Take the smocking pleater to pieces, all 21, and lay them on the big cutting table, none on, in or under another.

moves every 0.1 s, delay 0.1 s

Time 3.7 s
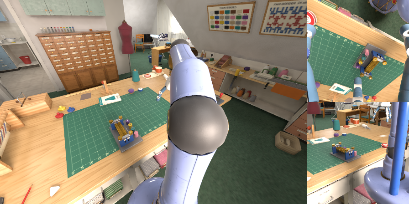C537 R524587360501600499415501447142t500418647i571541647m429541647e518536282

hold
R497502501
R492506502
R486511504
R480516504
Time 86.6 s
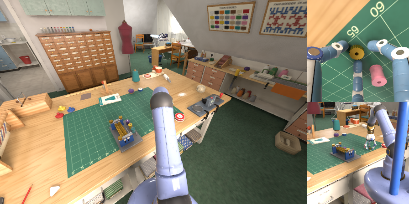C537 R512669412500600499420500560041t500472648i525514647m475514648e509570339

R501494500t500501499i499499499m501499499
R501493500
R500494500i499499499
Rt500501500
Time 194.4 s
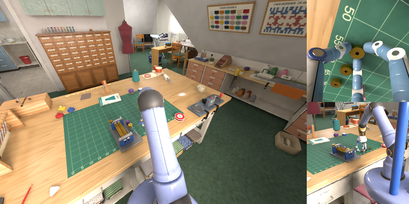C537 R488668399499600499449500586027t500478647i519510646m481510647e498561330

Rm497503499
hold
Rm500501500
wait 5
R500496500
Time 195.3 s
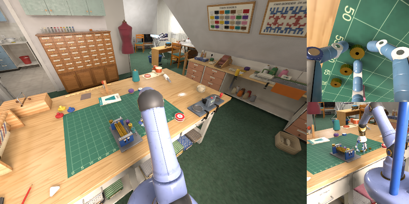C537 R488668399499600499449500586038t500473647i523513646m477513647e498561330

R500491500
R500481499500501500500
R500473499500503500500
R496473499500509500500
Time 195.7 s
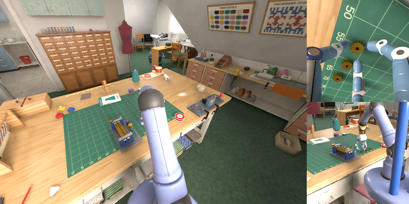C537 R489661398499600499451500587038t500473647i523513646m477513647e499558327

R492478499499515500500
R489484499499518500500
R490488499500519500500
R490489500500520500500
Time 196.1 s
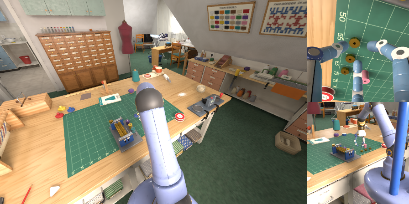C537 R485653398498600499474500597038t500473647i523513646m477513647e496557324

R490489499500520500500
R489490499500520500500
R489490499500519500500
R490490499499519500500
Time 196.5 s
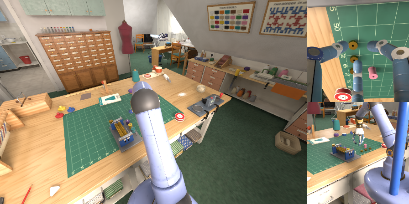C537 R481649398498600500504500600038t500473647i523513646m477513647e493556322

R491489500500520500500
R490489499500519500500
R490489499500519500500
R490490499500519500500
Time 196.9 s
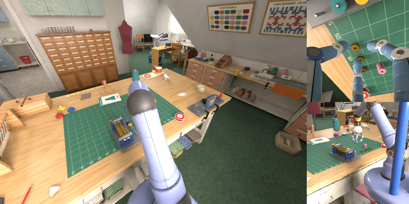C537 R477645398498600500529500596038t500473647i523513646m477513647e491556321

R490489500500520500500
R490489499500520500500
R490490499500520500500
R488491498500519500500
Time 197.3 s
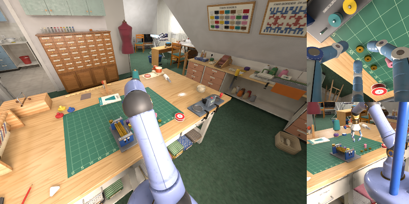C537 R473640398498600501559500581038t500473647i523513646m477513647e487556319

R487493498500519500500
R485495498500519500500
R483496497500519500500
R482498497500519500500
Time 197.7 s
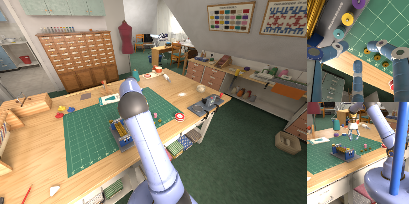C537 R467637397499600501580500561038t500473647i523513646m477513647e484557317

R481499497500519500500
R481500497500519500500
R480500496500519500500
R480500497500520500500
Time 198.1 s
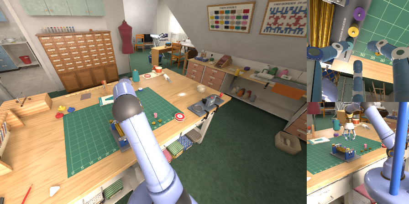C537 R459637395499600501593500536038t500473647i523513646m477513647e479559317

R480500497500520500500
R481500498500519500500
R481500498500519501500
R481501497500519501500
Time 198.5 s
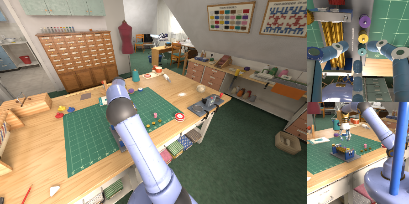C537 R451637394499600501600500507038t500473647i523513646m477513647e474562316

R482500497500519500500
R481500497500519500500
R480500497500520500500
R480500497500520500500
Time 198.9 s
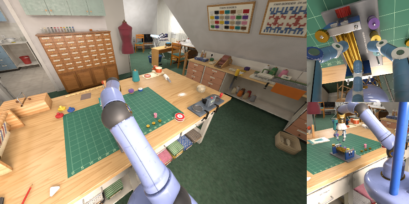C537 R444637392500600501598500481038t500473647i523513646m477513647e471565316

R480500497500519500500
R481499496500519500500
R481499496500519500500
R481500496500519500500
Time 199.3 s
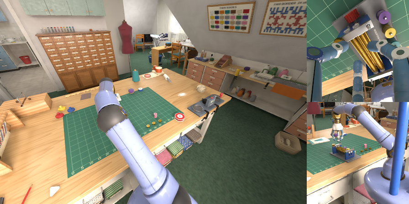C537 R434637390501600501587500450038t500473647i523513646m477513647e465569316

R480501497500519500500
R482501498501520501500
R486503498501520501500
R492506499500518500500
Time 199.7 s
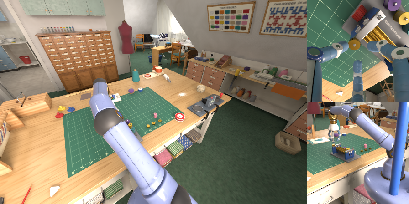C537 R427638389500600502569501427038t500473647i523513646m477513647e462573316

R498509500500515500500
R501508500500511500500
R501506499500508500500
R501506500
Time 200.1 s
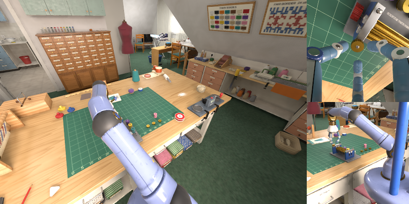C537 R426641388501600501554500416038t500473647i523513646m477513647e460575316

R501507501
R500507501
R499507500
R500506500
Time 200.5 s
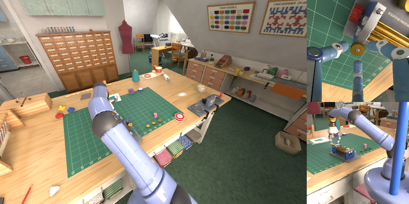C537 R426644388501600501554500416038t500473647i523513646m477513647e460576316

R500504500
R500503500
R500503500
hold
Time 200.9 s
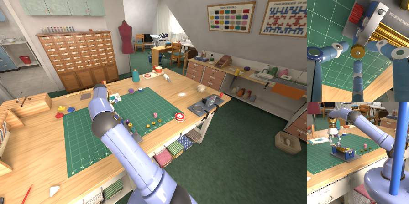C537 R426646388501600501554500416038t500473647i523513646m477513647e460576316

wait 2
Rt500506499i496498500m505497500
hold
Rt500506500
Rt500505500i496498500m505497500
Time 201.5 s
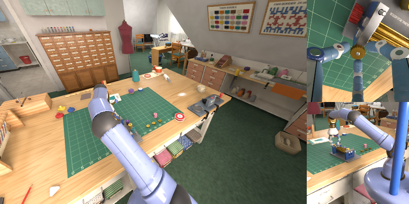C537 R426646388501600501554501416030t500478646i520512646m480511647e460576316

Rt500504500i496498500m505497500
Rt500500499i496498500m505497500
Rt500499500i496498500m505497500
Rt500504499i497498499m504498498
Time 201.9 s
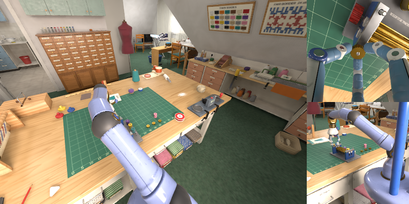C537 R426646388501600501554501416023t500479647i517510647m484509648e460576316

Rt500510497i492495496m510495495
Rt500515494i486492492m515492491
Rt500515493i484491491m517490490
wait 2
R500500500500492500500t500513494
R500499500500483500500
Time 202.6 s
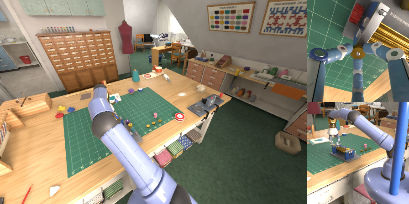C537 R426646389501600501558501418020t500481646i516510646m485508647e460576316

R501499500500474500500
R501499500500466500500
R501499500500458500500i487489491m518493490e503498502
R501499500500452500500e504497502
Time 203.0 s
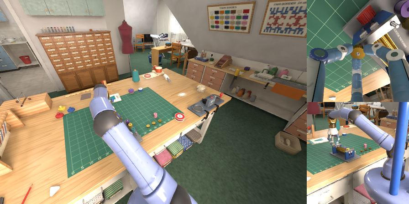C537 R426646389500600502589500455020t500482646i515511646m484506647e461575317

R501499500500449500500e506496503
R500499500500449500500i487488492m518495491e507496504
R500499500500449500500e507496504
R500499500500449500500e507496505
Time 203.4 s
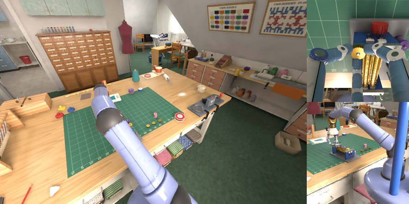C537 R426646390499600502596500528020t500482646i516510646m485507646e464573318

R501499500500449500500e507497505
R501499501499450500500e506497505
R500499500499455500500e505498505
R500499500500461500500
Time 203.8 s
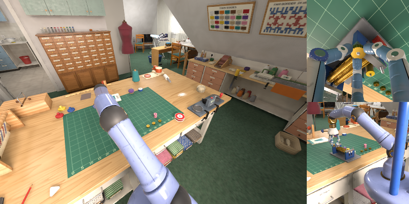C537 R425647390499600500553501585020t500482646i516510646m485507646e466572320

R499499500500470500500i486487492m518495491
R499500500500478500500
R499500499500489501500
hold
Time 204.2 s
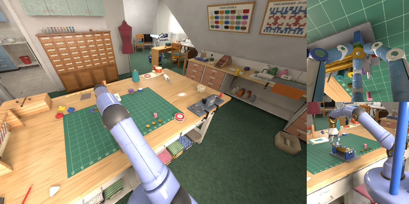C537 R424646390498600500522500597020t500482646i517510646m485508646e468571321

R499500500500500500500
hold
R499500500500499500500
R499500500500493500500
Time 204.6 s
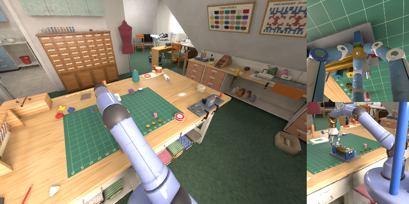C537 R425646391498600500522500598020t500482646i517510646m486508646e468571321

R499500499500485500500
R499500499500476500500
R499500499499468500500
R499500499499459500500
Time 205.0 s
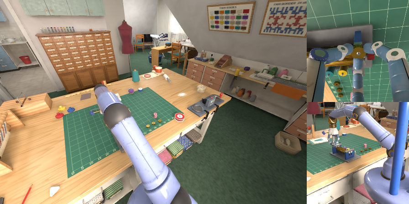C537 R424646390499600500494500600020t500482646i517510646m486508646e469571321

R499500499500454500500
R499500499500452500500i485487490
R499500499500452500500
R499500499500451500500
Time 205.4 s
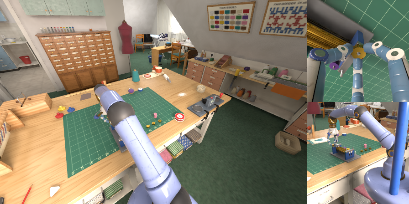C537 R424646390499600499433500574020t500482646i517510646m486508646e471571323

R499499498500451500500
R500499498499452500500
R500499498499452500500
R500499498500451500500
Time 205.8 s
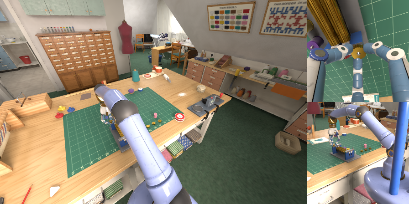C537 R424646389500600499400500503020t500482646i517509646m485508646e475570326

R500499498500451500500
R500499498500451499500
R500499498500451499500
R501499498500451500500
